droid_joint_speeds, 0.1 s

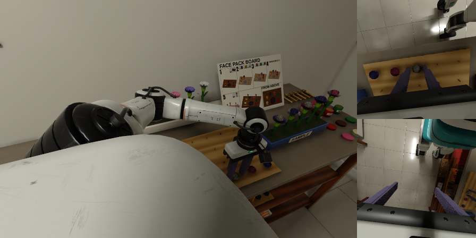R joints 99 42 -62 119 -65 115 -95, 331 -170 372, 0 0 -100, 0 100 0, 128. L joints 40 58 -52 98 -115 87 -59, 437 353 35, 0 0 -100, -100 1 0, 43. Torso joints 402. Base. Head 69 39. Camera 101 80 602, 28 72 -63, 93 -36 0

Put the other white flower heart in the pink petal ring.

[0.00, 0.00, 0.00, 0.00, 0.00, 0.00, 0.00, 0.00, -0.01, 0.00, 0.00, 0.00, -0.01, -0.01, 0.00, 0.66, 0.000, 0.000, 0.000, 0.00, 0.00, 0.00]
